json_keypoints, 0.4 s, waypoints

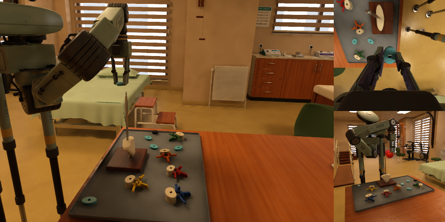R 439 195 319, 0 0 -100, -98 -20 0, 27. Base. Camera 874 -642 501, -26 91 -32, 96 29 2
{"arm": {"points": [438.7, 194.7, 438.9, 461.8, 199.5, 318.9, 415.7, 190.1, 318.9]}, "base": [0.0, 0.0, 0.000]}

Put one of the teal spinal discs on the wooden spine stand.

{"arm": {"points": [494.3, 134.4, 439.7, 516.7, 139.1, 319.7, 471.9, 130.0, 319.7]}, "base": [0.2, 0.1, 0.000]}
